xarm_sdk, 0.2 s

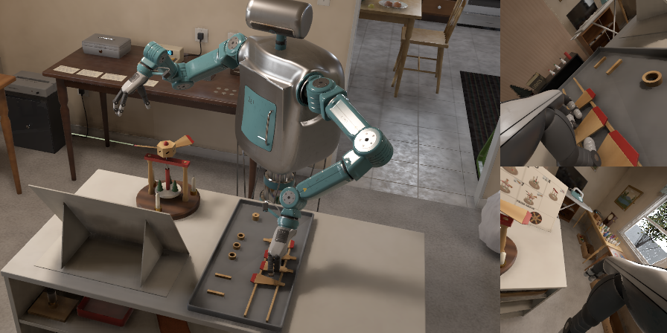R 484 -295 230, 0 0 -100, 100 0 0, 96, tips 15 -12 123, 21 106 124, 4 106 125. L 386 490 12, 1 1 -100, -77 -64 -2, 26, tips 16 -18 106, 16 -75 108, 6 -43 72. Base. Camera 1205 1465 1157, -50 -69 -53, -83 56 6
right.set_servo_cartesian([484.4, -295.1, 230.4, 180.0, 0.0, 90.0])
right.set_gripper_position(850)
right.move_thumb(15.0, -11.9, 123.1)
right.move_index(21.2, 105.6, 124.3)
right.move_middle(4.0, 106.2, 125.3)
left.set_servo_cartesian([386.4, 490.4, 12.1, -178.8, 0.1, -50.4])
left.set_gripper_position(228)
left.move_thumb(16.2, -18.2, 106.3)
left.move_index(16.4, -74.9, 107.9)
left.move_middle(6.4, -43.2, 72.4)
base.move(0.0, 0.0, 0.0)

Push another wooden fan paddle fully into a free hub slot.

left.set_servo_cartesian([386.4, 490.4, 14.6, -178.8, 0.1, -50.4])
left.set_gripper_position(227)
left.move_thumb(16.2, -19.3, 106.3)
left.move_index(16.4, -75.0, 107.8)
left.move_middle(6.4, -43.3, 73.7)
base.move(0.1, 0.0, 0.0)
